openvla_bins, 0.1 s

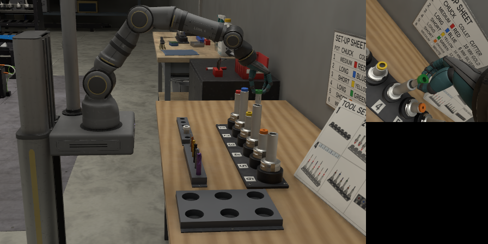R 267 -111 1566, -2 95 30, 98 -4 18, 21, tips 12 22 105, 20 56 106, 5 55 105. Base. Camera 616, 2 -95 -30

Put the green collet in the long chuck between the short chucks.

128 130 129 128 128 128 20 128 128 128 128 128 128 128 128 128 128 128 128
